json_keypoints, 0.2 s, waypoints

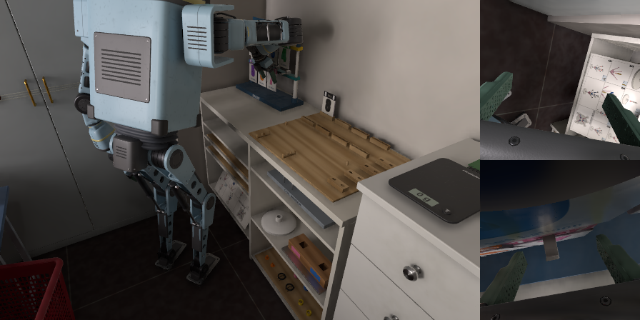R 593 -216 894, 37 -21 -90, -50 -87 0, 85. L 132 298 441, 55 -22 -80, 66 -48 58, 110. Base. Camera -882 -819 1435, 74 39 -55, 45 -89 -3
{"right": {"points": [548.3, -190.5, 1002.3, 619.2, -170.5, 894.0, 567.0, -261.5, 893.8]}, "left": {"points": [65.5, 324.5, 537.5, 174.4, 266.6, 479.1, 89.0, 328.6, 403.2]}, "base": [0.0, 0.0, 0.000]}

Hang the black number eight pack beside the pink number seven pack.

{"right": {"points": [548.3, -190.7, 1002.5, 619.3, -170.6, 894.2, 567.1, -261.7, 894.0]}, "left": {"points": [65.4, 324.6, 537.4, 174.3, 266.8, 478.9, 88.9, 328.8, 403.0]}, "base": [0.0, -0.1, 0.000]}
